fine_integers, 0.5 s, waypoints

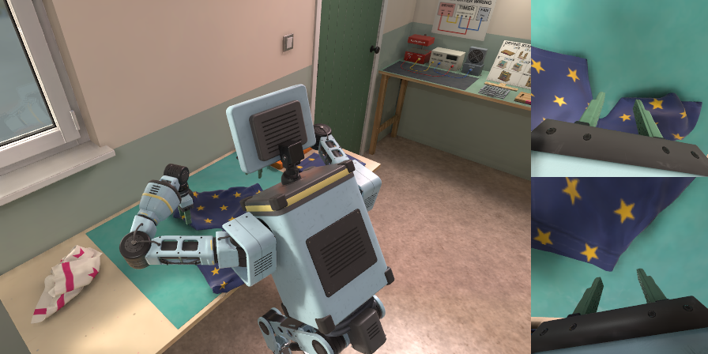R 570 -130 76, 0 0 -100, 90 43 0, 60. L 447 291 120, -1 -1 -100, 100 -6 -1, 50. Base. Camera -623 684 1091, 65 -48 -58, -61 -79 -2
56959,-12993,7630,16749,26556,-54,5982,44708,29091,12005,-22824,-21575,133,5036,0,0,0

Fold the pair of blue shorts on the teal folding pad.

56177,-13058,7497,19168,24854,-48,5587,54060,26656,13564,-21925,-22467,14,5036,2,1,-1
